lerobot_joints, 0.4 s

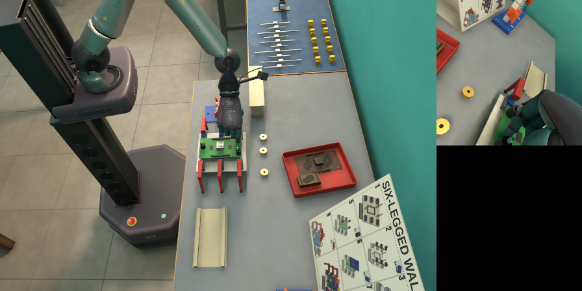R joints -11 46 -39 102 -20 35 99, 474 -262 93, 0 -3 -100, -17 -99 3, 6, tips 15 32 124, 16 62 126, 7 45 63, -10 43 56, -22 42 51. Torso joints 681. Base. Camera 426 -919 972, -2 58 -81, 98 -13 -12
{"j1.pos": -10.7, "j2.pos": 46.3, "j3.pos": -39.2, "j4.pos": 102.1, "j5.pos": -20.2, "j6.pos": 34.6, "j7.pos": 98.7, "grip.pos": 6, "thumb_x.pos": 15.4, "thumb_y.pos": 32.5, "thumb_z.pos": 124.0, "index_x.pos": 15.6, "index_y.pos": 61.7, "index_z.pos": 125.6, "middle_x.pos": 6.7, "middle_y.pos": 45.4, "middle_z.pos": 62.5, "ring_x.pos": -10.1, "ring_y.pos": 43.4, "ring_z.pos": 55.9, "little_x.pos": -21.8, "little_y.pos": 41.7, "little_z.pos": 51.3, "t1.pos": 681.1, "forward.pos": 0.0, "left.pos": 0.0, "turn_left.pos": 0.0}

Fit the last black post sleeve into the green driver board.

{"j1.pos": -10.6, "j2.pos": 46.4, "j3.pos": -39.2, "j4.pos": 102.1, "j5.pos": -20.2, "j6.pos": 34.5, "j7.pos": 98.7, "grip.pos": 15, "thumb_x.pos": 15.4, "thumb_y.pos": 26.5, "thumb_z.pos": 124.2, "index_x.pos": 15.4, "index_y.pos": 66.6, "index_z.pos": 125.5, "middle_x.pos": 6.7, "middle_y.pos": 44.0, "middle_z.pos": 68.5, "ring_x.pos": -10.0, "ring_y.pos": 42.3, "ring_z.pos": 61.5, "little_x.pos": -20.9, "little_y.pos": 39.5, "little_z.pos": 56.4, "t1.pos": 681.1, "forward.pos": 0.1, "left.pos": 0.0, "turn_left.pos": 0.0}
